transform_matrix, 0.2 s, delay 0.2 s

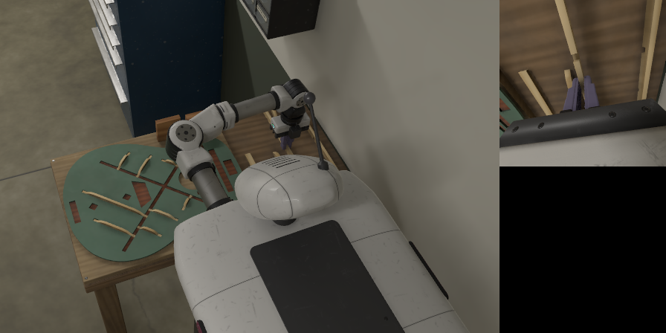R 655 -302 25, 0 0 -100, -1 -100 0, 8. Base. Camera -342 364 1404, 54 -30 -78, -40 -91 7
matrix: 1.000 -0.013 0.000 0.655 -0.013 -1.000 0.000 -0.302 0.000 0.000 -1.000 0.025; gripper: 0.008
base: 0.000 0.000 0.000

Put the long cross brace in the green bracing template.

matrix: 0.992 -0.125 0.002 0.645 -0.125 -0.992 -0.001 -0.253 0.002 0.001 -1.000 0.059; gripper: 0.000
